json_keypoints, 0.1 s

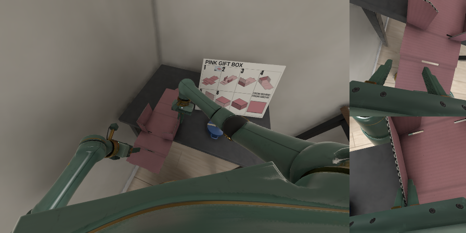R 464 -112 877, -29 18 -94, 51 86 1, 2. L 344 161 897, 29 -32 -90, -50 -85 14, 70. Base. Camera 106 -13 1461, 56 -11 -82, -19 -98 0
{"right": {"points": [499.0, -134.1, 989.7, 457.9, -122.0, 877.1, 469.3, -102.8, 877.2]}, "left": {"points": [309.3, 199.6, 1005.4, 321.5, 123.1, 903.4, 366.6, 199.6, 890.8]}, "base": [0.0, 0.0, 0.000]}

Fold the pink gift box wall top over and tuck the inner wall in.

{"right": {"points": [507.6, -136.1, 987.4, 466.9, -123.5, 874.7, 477.6, -105.4, 874.9]}, "left": {"points": [309.9, 199.6, 1005.4, 322.1, 123.1, 903.3, 367.2, 199.5, 890.8]}}
